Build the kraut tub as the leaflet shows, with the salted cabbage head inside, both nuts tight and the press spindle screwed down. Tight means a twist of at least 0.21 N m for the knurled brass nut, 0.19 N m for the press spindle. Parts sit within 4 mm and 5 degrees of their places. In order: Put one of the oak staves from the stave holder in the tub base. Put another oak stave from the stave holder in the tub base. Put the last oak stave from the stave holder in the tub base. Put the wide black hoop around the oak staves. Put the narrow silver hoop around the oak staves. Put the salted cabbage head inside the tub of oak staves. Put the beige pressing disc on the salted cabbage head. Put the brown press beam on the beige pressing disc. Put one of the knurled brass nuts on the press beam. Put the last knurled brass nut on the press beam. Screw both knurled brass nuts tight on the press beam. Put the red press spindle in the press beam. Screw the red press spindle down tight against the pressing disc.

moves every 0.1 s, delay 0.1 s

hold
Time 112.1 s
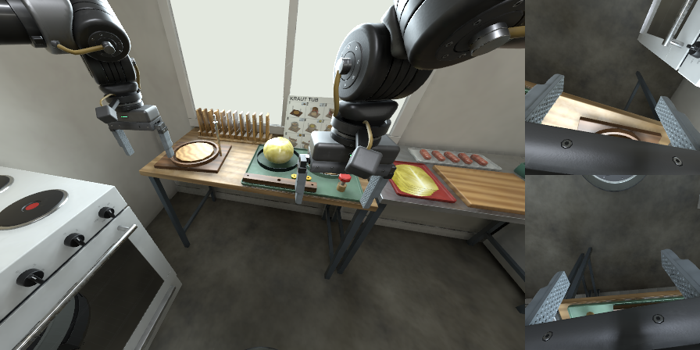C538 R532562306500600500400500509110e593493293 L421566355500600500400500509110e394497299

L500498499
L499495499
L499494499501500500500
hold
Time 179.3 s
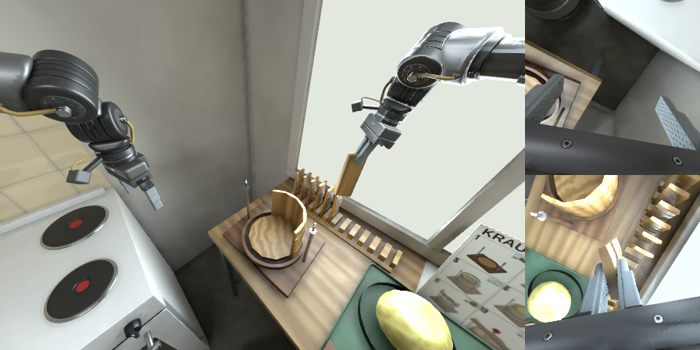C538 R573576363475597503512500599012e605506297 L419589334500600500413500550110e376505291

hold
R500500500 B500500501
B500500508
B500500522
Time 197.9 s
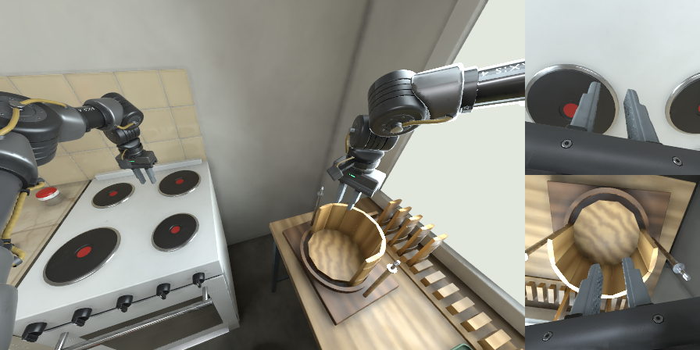C538 R559595336501600499435501576025e601502296 L387614382500600500400500495030e393533320

B500500495
B500500488
B500500479
L502499500 B500500470
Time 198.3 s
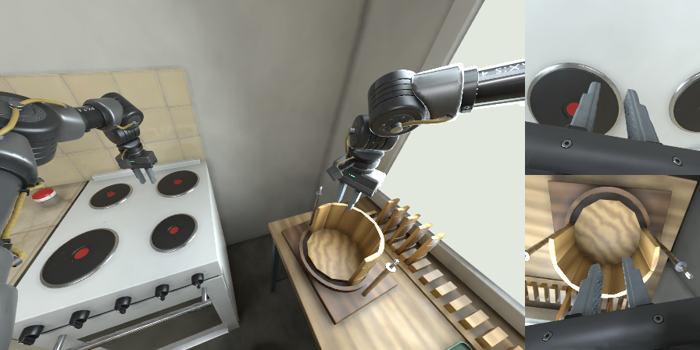C538 R559595336501600499435501576025e601502296 L387615382500600500400500495030e394533320

R502500500 L503499501 B500500463
B500500456
R502500499 B500500450
B500500442
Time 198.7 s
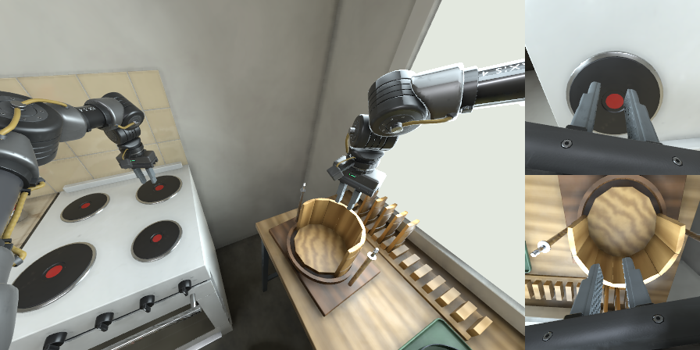C538 R559595336501600499435501576025e601502296 L388614382500600500400500495030e394533320

L501499500 B500500437
B500500432
B500500427
L501500500 B500500423
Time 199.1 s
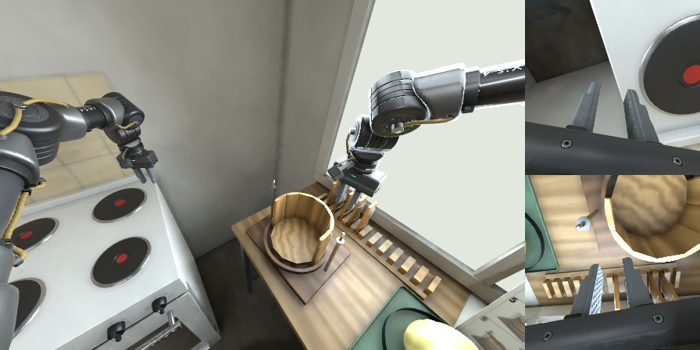C538 R559595335501600499435501576025e602502296 L388614382500600500400500495030e394533320

R501500499500501500500 B500500419
R501500499 B500500418
L501499499 B500500417
B500500416
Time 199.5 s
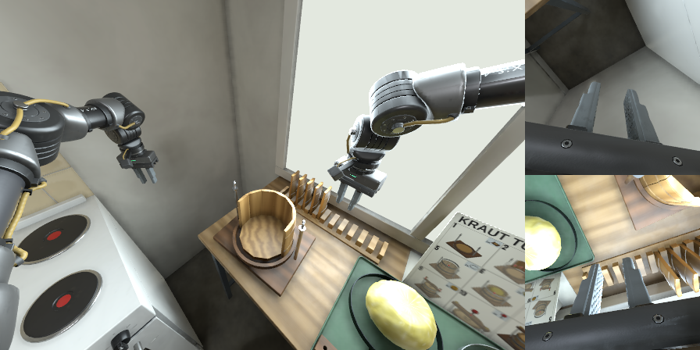C538 R559596335501600499436501577025e602502296 L388615382500600500400500495030e394533320

B500500416
L500499500 B500500416
B500500418
B500500420
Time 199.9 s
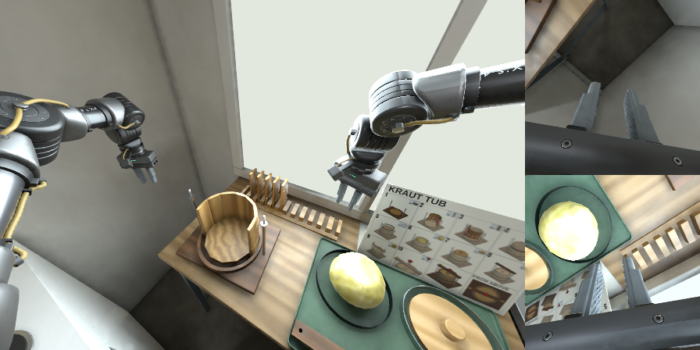C538 R559596335501600499436501577025e602502296 L388614382500600500400500495030e394533321

B500500423
B500500426
B500500431
B500500437
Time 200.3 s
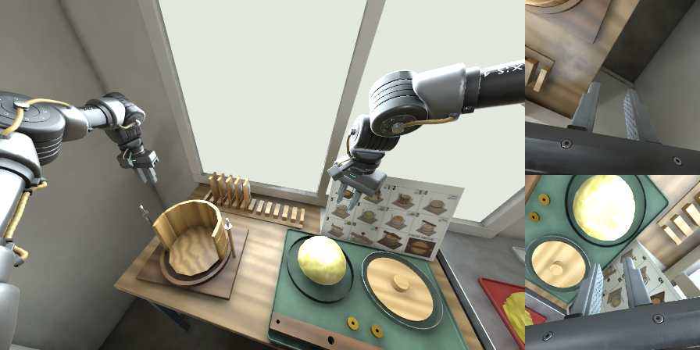C538 R559596335501600499436501577025e602502296 L388614382499600500400499495030e394533321

L499500499 B500500441
B500500449
R499499500 B500500455
L498500499 B500500462
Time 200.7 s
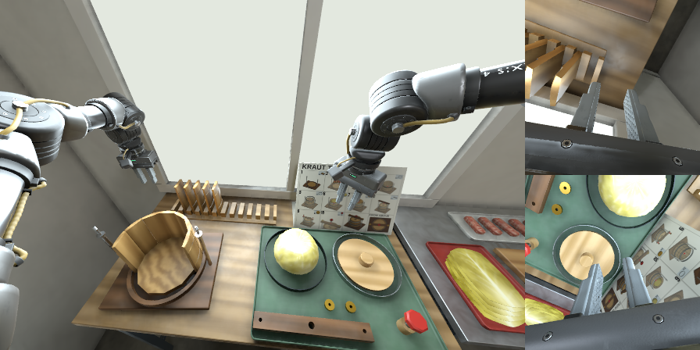C538 R559596335500600499436501577025e601502296 L388614382499600500400499495030e394533321

R499500500 B500500470
R499500500 B500500478
R498500500500499500500 B500500486
L498500499 B500500493
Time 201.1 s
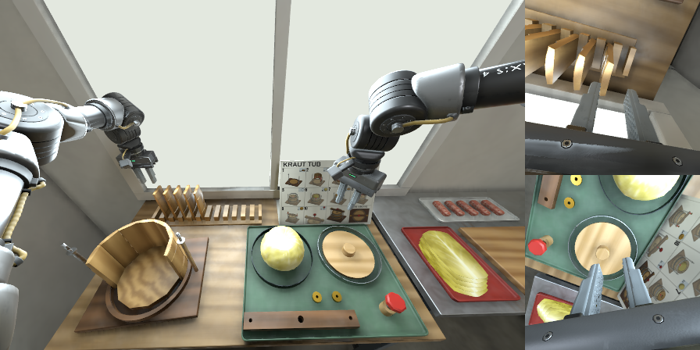C538 R559596336501600499436501577025e601502296 L387614382499600500400499495030e394533320

hold
hold
hold
hold
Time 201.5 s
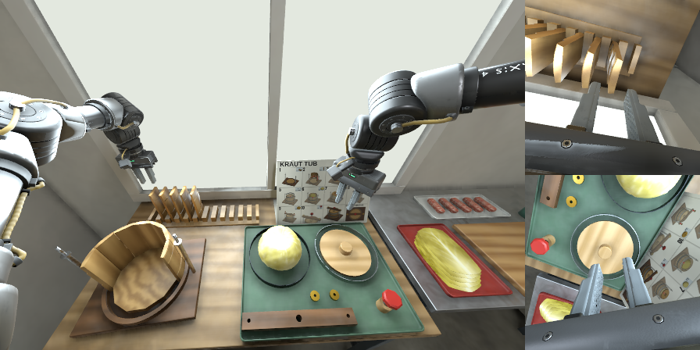C538 R559596336501600499435501576025e601502296 L387614382499600500400499495030e394533320

L501506499
L500513499
L499517499
L499515499
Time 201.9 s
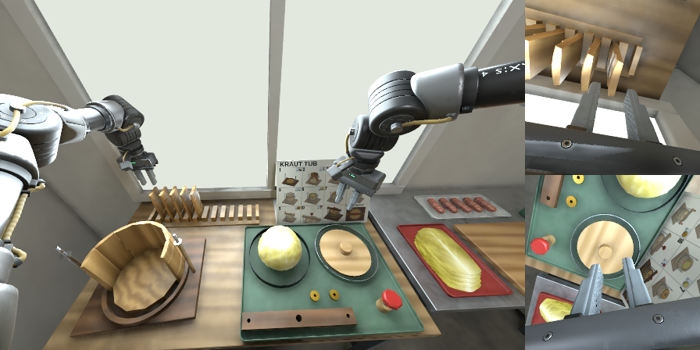C538 R559596336500600499435501576025e601502296 L387617382499600500400499495030e393534320

L500509499
L501503500
hold
hold
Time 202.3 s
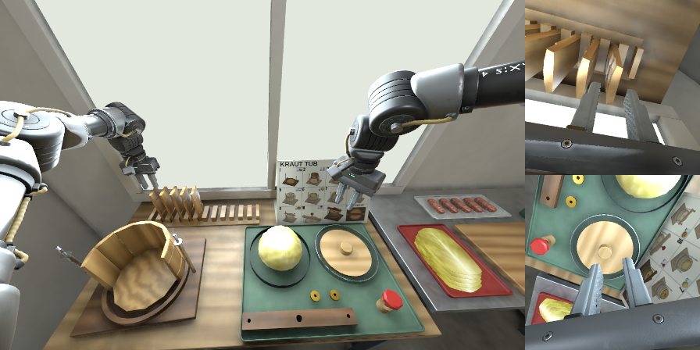C538 R559596336501600499435501576025e601502296 L387621381500600500400500495030e392537320

hold
hold
L500504500500501499500
L500510499
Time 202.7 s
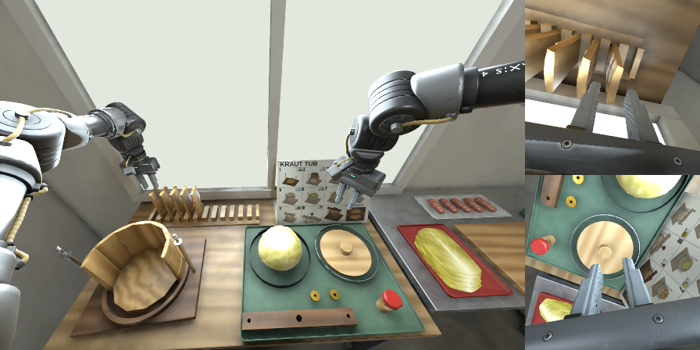C538 R559596336501600499435501576025e601502296 L387621381500600500400500495030e392537321

L499517499
L499521500
L499519501500501500500e498517502
L499514501500501500470e499515502
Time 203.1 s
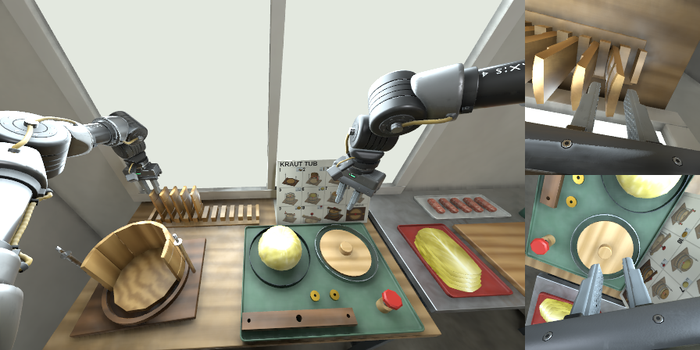C538 R559596336501600499435501576025e601502296 L387629381500600500400500496030e391541321

L500507500
L500502499
hold
hold
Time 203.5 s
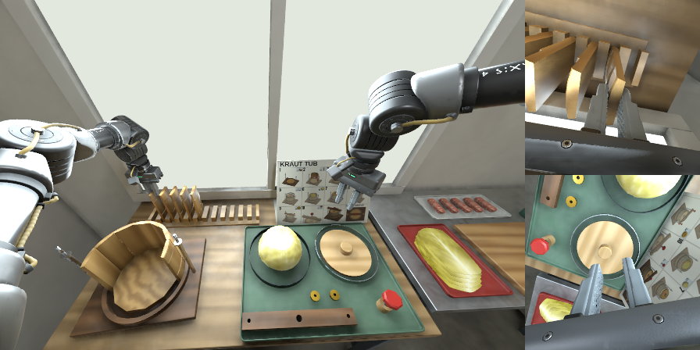C538 R559596336501600499435501576025e601502296 L387632381500600500400500497012e391545322

hold
L500498500
L500493500
L500485500
L501475497
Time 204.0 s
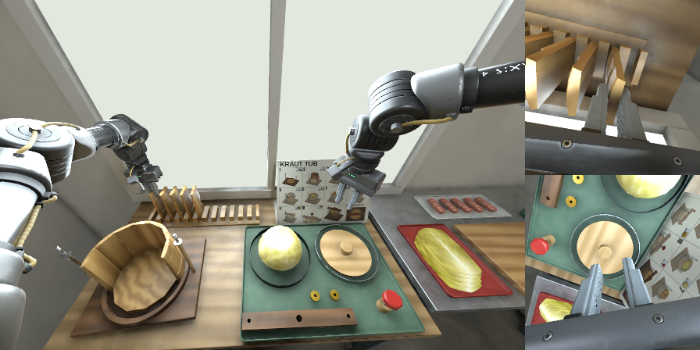C538 R559596336501600499435501576025e601502296 L387630381500600500400500497012e391544321

L501469492
L500474479
L501483465
L504489455500504499500
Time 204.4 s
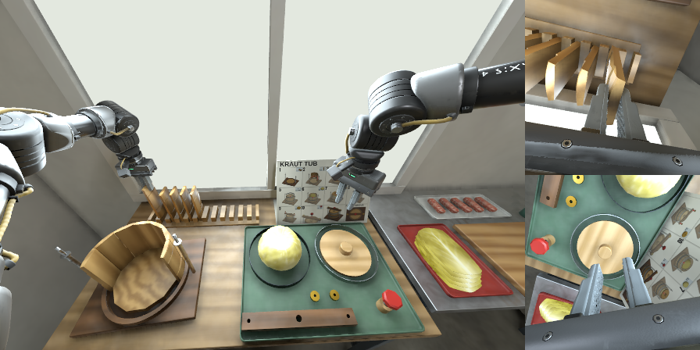C538 R559596336500600499435501576025e601502296 L387619375500600500400500497012e386537317

L508489453500509499500e463489466
L516485467499522500500e482486479
L524481484499534500500e500484494
L529480499499541500500e512483504
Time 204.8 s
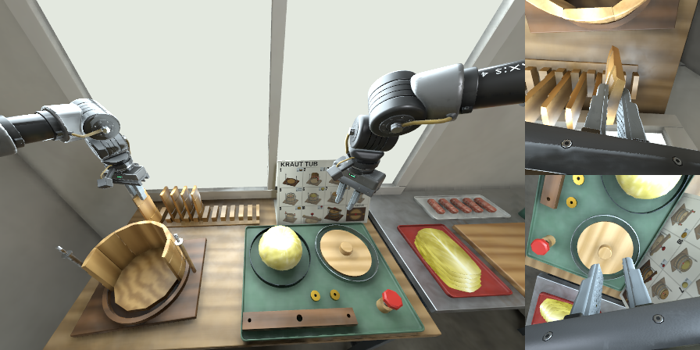C538 R559595336501600499435501576025e602502297 L392614360500600501402500519012e372532304

L529480505499543500500e517482508
L527479506500543500500e519481508
L525479503500543500500e518481506
L524479499500544500500e516482504
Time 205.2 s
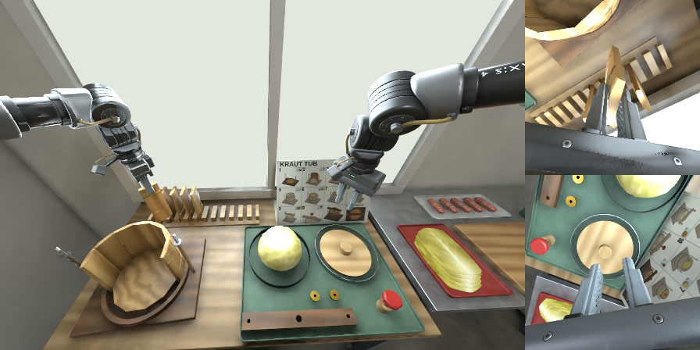C538 R559596335501600499435501576025e601502296 L403605361500600500432500574012e378524306

L522479497500544500500e513482501
L521479494500544500500e510482498
L520479491500543500500e508482495
L518479487500543500500e506481493
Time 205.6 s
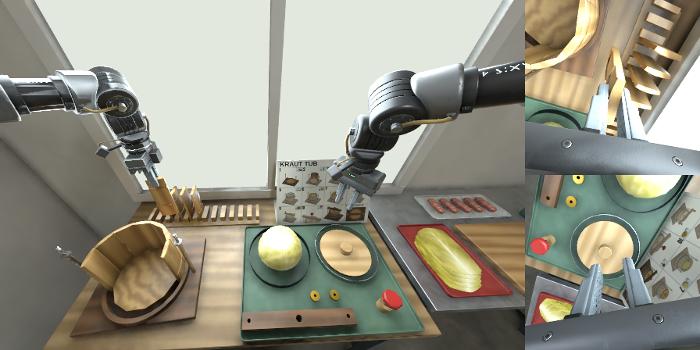C538 R559596336501600499435501576025e601502296 L413596359500600500491500600012e383516307

L516480483500543500500e503482490
L514480480500543500500e501482488
L514480478499544500500e500483487
L513479477499544500500e500483486
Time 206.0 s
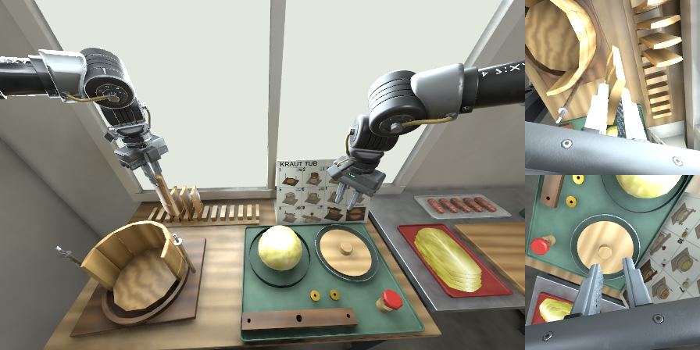C538 R559596336501600499435501576025e601502296 L420588352499600500552500585012e385508303

L512480476500542500500e499484485
L511482477500539500500e498485485
L509484480499534500500e499488488
L506489486499524500500e500491492
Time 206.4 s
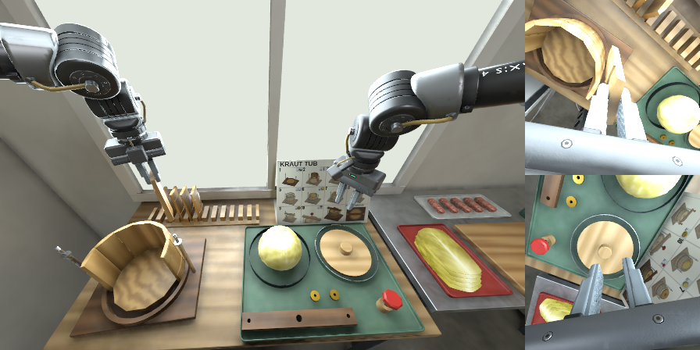C538 R559595336500600499435501576025e601502296 L425580342499600500592501540012e385501297

L504493492500514500500
L502496496500507500500
hold
hold
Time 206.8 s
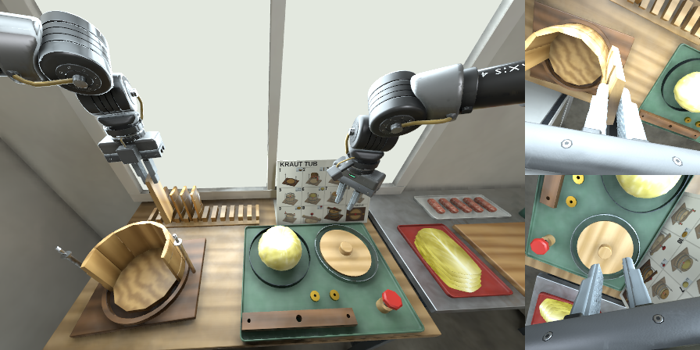C538 R559596336501600499435501576025e601502296 L426577339499600500598501522012e384499294

L500500500
hold
B500500508
B500500523
B500500540
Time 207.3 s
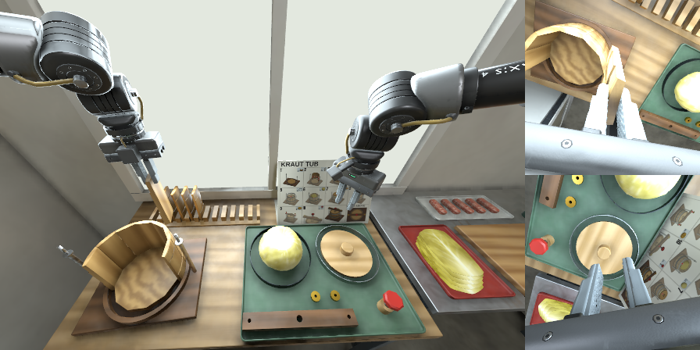C538 R559596336500600499435501576025e601502295 L426577339499600500598501522012e385499295

R497499500 L497500499500500499500 B500500553
R496499500 B500500563
L497500499 B500500570
B500500571
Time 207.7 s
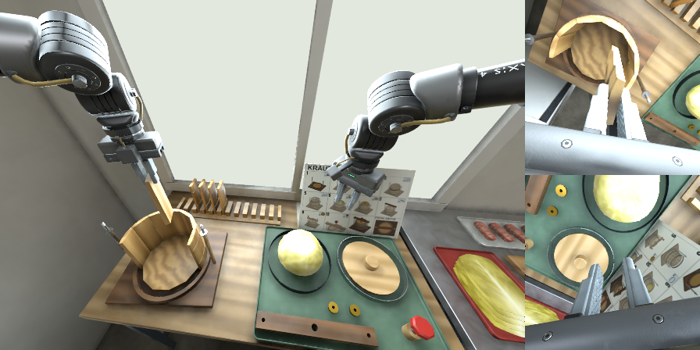C538 R559596336500600499435501576025e603502293 L426577339500600500598500522012e386499296

B500500569
B500500563
B500500552
L501499500 B500500539
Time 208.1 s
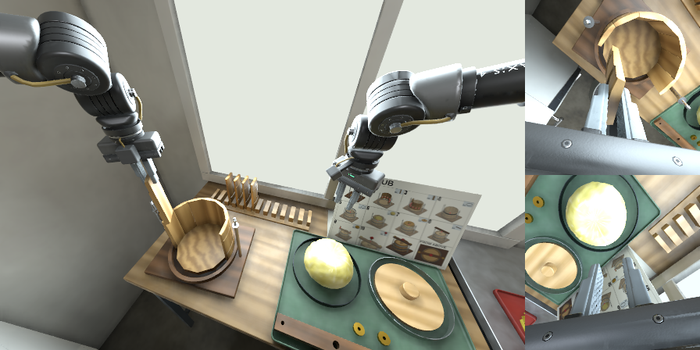C538 R559596336501600499435501576025e603502294 L426577339500600500598500522012e386499296

L502499500 B500500523
L503499500
R504500499 L504499500
hold
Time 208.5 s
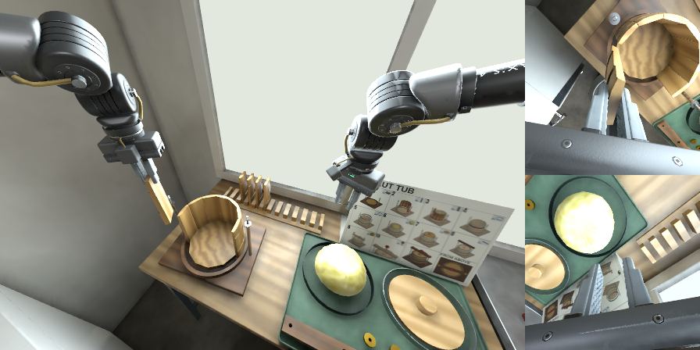C538 R559596336501600499435501576025e601502296 L426577339500600500598500522012e384499294

R501500500
L499500500
hold
hold
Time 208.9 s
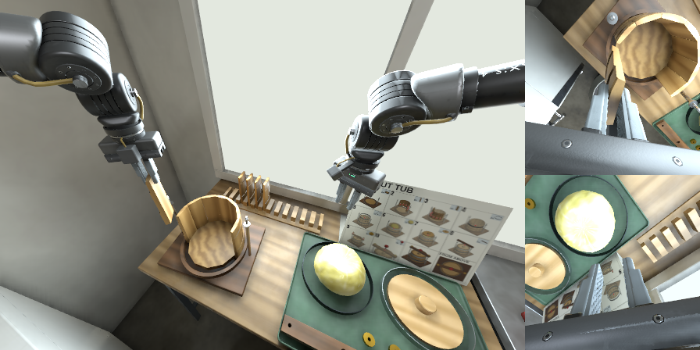C538 R559596336501600499435501576025e601502296 L426577339500600500598500522012e384499294

hold
L500506499
L498514498
L495528497
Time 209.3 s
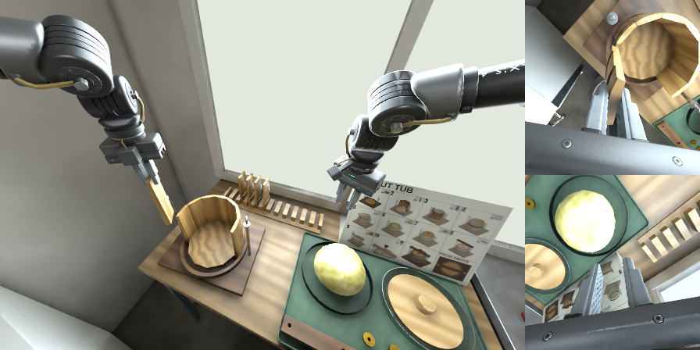C538 R559596336500600499435501576025e601502296 L426579339499600500598501522012e384500294

L494540497
L493550496
L495553497e490527512
L498551498
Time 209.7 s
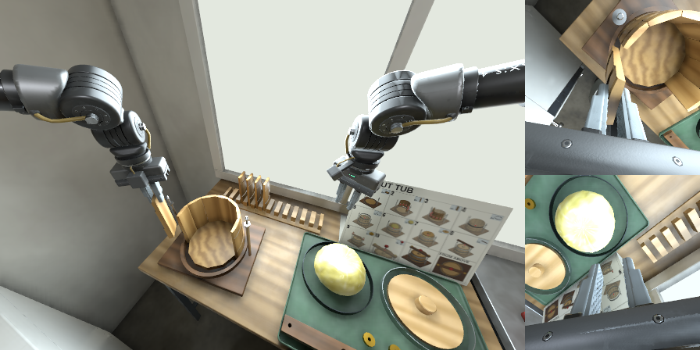C538 R559596336501600499435501576025e601502296 L424597338500600500598500522012e380509298

L502545500e496532517
L507537503e499530518
L508530505e505521516
L506522504e505513511
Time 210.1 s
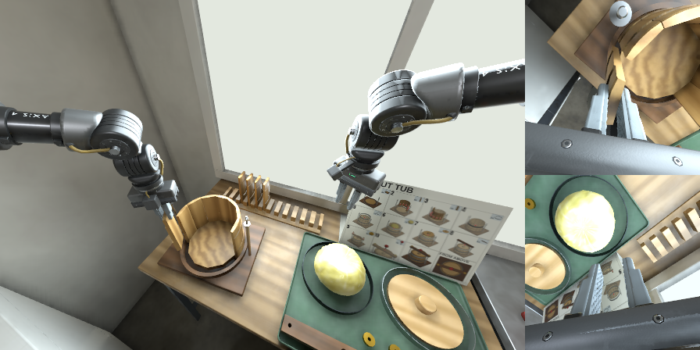C538 R559595336501600499435501576025e601502296 L425616338500600500598500522012e379521305

L503516501e504509507
L502508500
hold
hold
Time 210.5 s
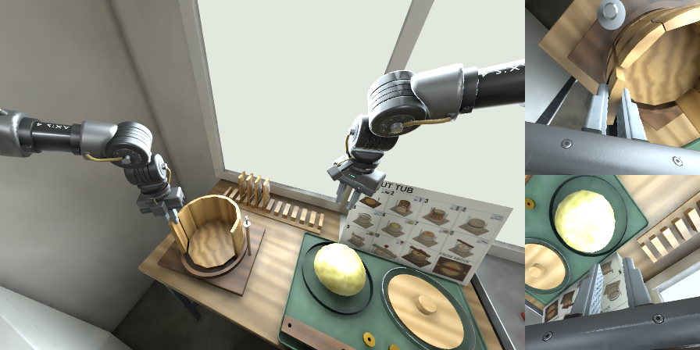C538 R559596336501600499435501576025e601502296 L426622339500600500598500522012e380526309

hold
L500500500
L501502502
L502504503e499508503
L501505503e498510503
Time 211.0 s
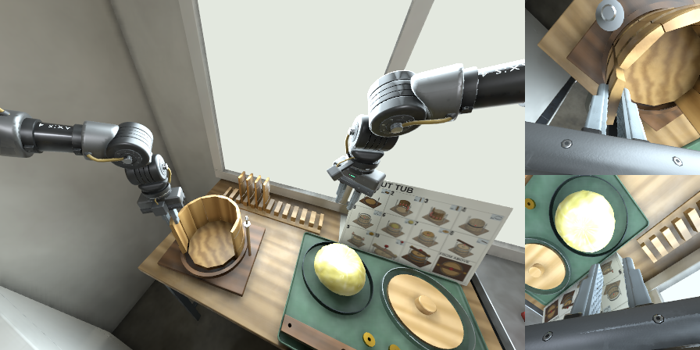C538 R559596336501600499435501576025e601502296 L426622340500600500598500522012e381526309

L500505502e498509502
L500505500
L501505499
L501505499
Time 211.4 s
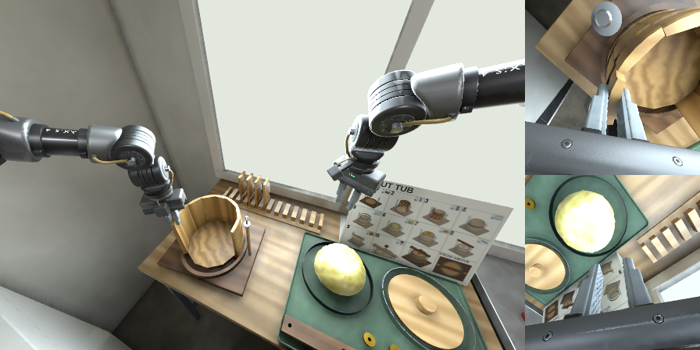C538 R559596336501600499435501576025e601502296 L427625340500600500598500522012e380530310

L501505500
L501505500
L501505500
L501506500
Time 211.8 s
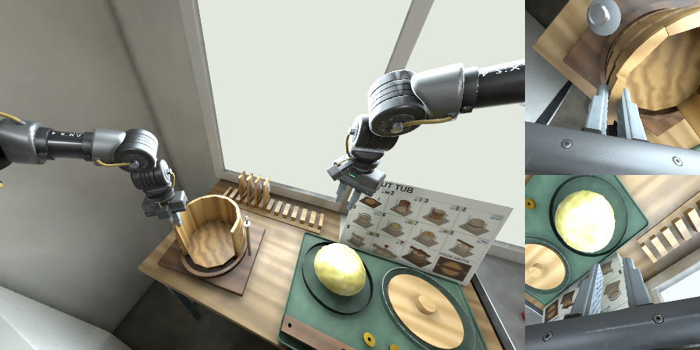C538 R559595336501600499435501576025e601502296 L427627340499600500598501522012e381531311

L501506500
L501505499
L501504500
L500500500
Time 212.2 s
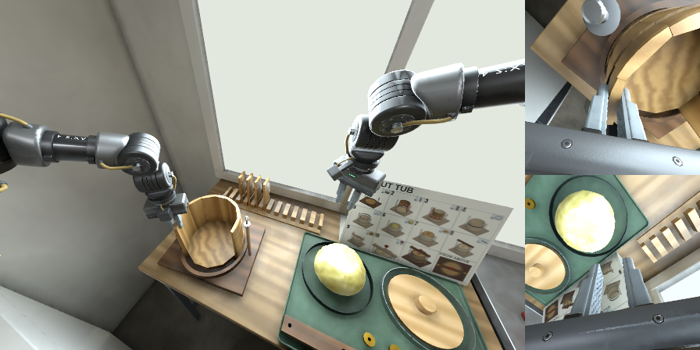C538 R559595336501600499435501576025e601502296 L427629340499600500598501522012e381533312

hold
hold
hold
hold
hold
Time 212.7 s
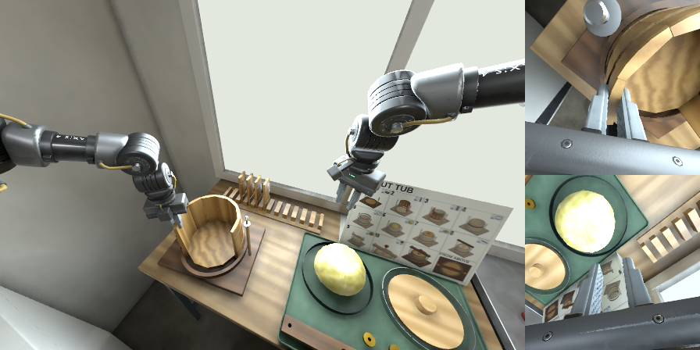C538 R559595336501600499435501576025e601502296 L427629340499600500598501522012e381533312

L501500500500500500514
hold
L500500500500500499500
hold
L500499500
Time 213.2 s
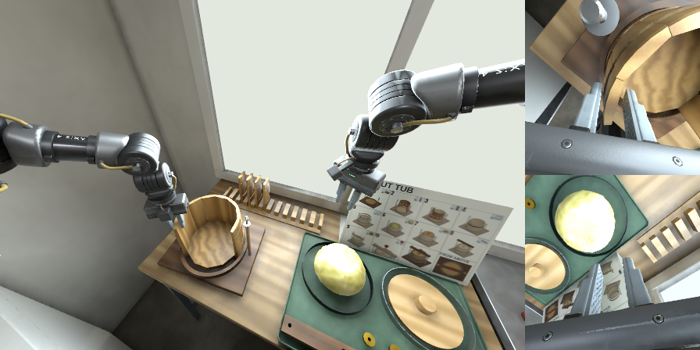C538 R559596336500600499435501576025e601502296 L427629340500600500598500522026e381533312

L500494500
L500488501500500500504
L502480503
L504476506501501500500
